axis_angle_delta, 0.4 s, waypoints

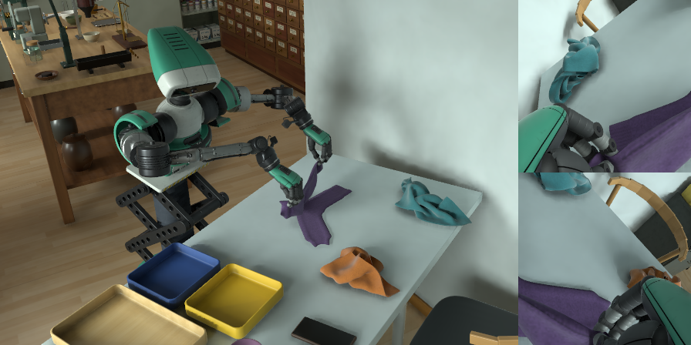R 598 -42 118, 0 0 -100, 96 26 0, 0, tips 16 48 121, 20 59 126, 3 54 124, -12 52 122, -28 53 109. L 526 249 116, -1 0 -100, -99 -11 1, 0, tips 14 -49 120, 26 -55 125, 3 -57 125, -12 -51 121, -28 -53 109. Base. Camera 1501 -1344 1075, -55 69 -47, 80 59 -6

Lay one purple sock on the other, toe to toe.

right position: 3.4 0.7 -2.1; rotation: 0.13 -0.25 0.96 0.8; thumb: 0.3 2.5 -1.4; index: 0.0 -2.1 -0.9; middle: 0.1 -0.6 -0.3; little: 0.0 0.0 0.0
left position: 3.3 1.0 -2.2; rotation: 0.02 -0.09 1.00 2.3; gripper: 0.0; thumb: 0.5 -2.4 -1.4; index: -0.6 1.7 -0.8; middle: 0.1 1.0 -0.5; little: 0.0 0.0 0.0
base: 0.0 0.0 0.0
